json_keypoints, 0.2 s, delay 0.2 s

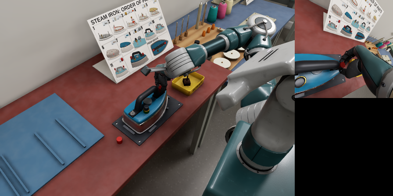R 419 -248 103, 0 1 -100, 75 -66 0, 12, tips 14 30 124, 24 57 125, 6 57 125, -10 41 57, -22 41 52. Base. Camera 113 308 707, 38 -57 -72, -83 -56 0
{"arm": {"points": [418.2, -248.9, 222.9, 406.4, -237.4, 102.9, 430.7, -258.9, 102.9], "thumb": [13.6, 29.6, 124.1], "index": [24.1, 57.0, 125.0], "middle": [6.2, 56.9, 125.2], "ring": [-10.1, 41.5, 57.1], "little": [-21.5, 40.8, 52.2]}, "base": [0.0, 0.0, 0.000]}

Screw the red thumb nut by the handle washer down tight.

{"arm": {"points": [419.8, -248.4, 223.1, 414.0, -239.4, 103.1, 425.2, -256.4, 103.0], "thumb": [17.7, 44.6, 120.1], "index": [22.1, 51.4, 122.5], "middle": [5.7, 48.3, 121.3], "ring": [-10.2, 41.6, 56.7], "little": [-21.5, 41.8, 51.4]}}
